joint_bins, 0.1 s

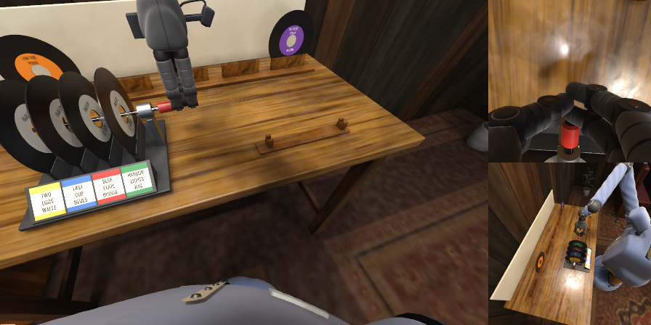R joints 142 5 -100 114 -59 44 0, 474 191 893, 0 1 -100, -89 -46 0, 0, tips 0 -7 175, 15 5 177, -15 5 177. Torso joints 305. Base. Head 8 50. Camera 130 9 1116, 64 9 -77, 14 -99 0

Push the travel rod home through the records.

129 126 128 127 127 129 128 0 128 128 128 128 128 128 128 128 128 128 128 128 128 128 128
